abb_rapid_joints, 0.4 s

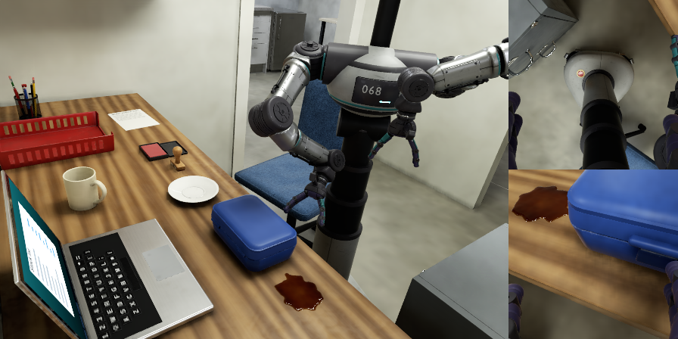R joints 70 19 44 118 9 104 56, 286 -128 805, 78 -26 -57, -33 -95 -1, 83, tips 0 -50 96, 8 49 97, -8 49 97. L joints 121 23 64 120 110 66 -4, 261 51 987, 0 0 -100, 0 -100 0, 83, tips 0 50 96, 8 -49 97, -8 -49 97. Torso joints 350. Camera 1062 -138 1341, -87 -14 -48, -20 98 7
T_ROB_R: MoveAbsJ [69.7,19.0,44.0,117.9,8.8,104.4,55.9], vmax, fine, tool0;
T_ROB_R: g_MoveTo 83.2;
T_ROB_R: Set_thumb [0.0,-49.9,96.1];
T_ROB_R: Set_index [7.6,49.1,96.8];
T_ROB_R: Set_middle [-7.6,49.0,96.8];
T_ROB_L: MoveAbsJ [121.4,22.5,63.8,119.9,110.4,65.7,-3.8], vmax, fine, tool0;
T_ROB_L: g_MoveTo 83.2;
T_ROB_L: Set_thumb [0.0,50.0,96.0];
T_ROB_L: Set_index [7.6,-49.3,96.7];
T_ROB_L: Set_middle [-7.6,-49.3,96.7];
Set_torso [349.8];

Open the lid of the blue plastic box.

T_ROB_R: MoveAbsJ [66.5,19.3,41.5,107.9,5.9,96.4,57.4], vmax, fine, tool0;
T_ROB_R: Set_thumb [0.0,-49.8,96.1];
T_ROB_R: Set_index [7.6,49.0,96.9];
T_ROB_R: Set_middle [-7.6,49.0,96.9];
